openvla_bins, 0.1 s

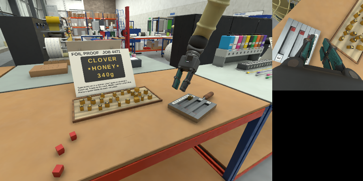R 212 -21 632, -38 92 1, -71 -30 63, 27. Base. Camera 1210, 0 -90 -43

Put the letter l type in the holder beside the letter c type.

113 127 128 128 122 125 62 128 128 128
